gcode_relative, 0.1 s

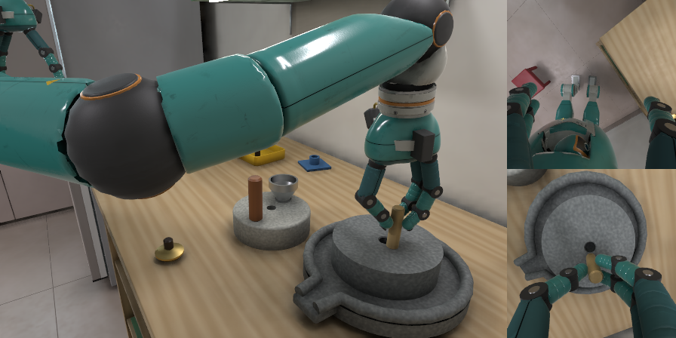R 116 -788 119, 8 -7 -99, 37 -92 9, 8, tips 0 -13 145, 12 13 146, -12 12 146. L 365 -74 271, 0 0 -100, 0 -100 0, 126, tips 0 75 145, 12 -74 147, -12 -74 147. Base. Camera -316 -671 357, 91 15 -38, 16 -99 -2

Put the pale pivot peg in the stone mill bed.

T1 G91 G1 X0.0 Y0.0 Z3.1 A0.0 B0.0 C0.0 S0.0
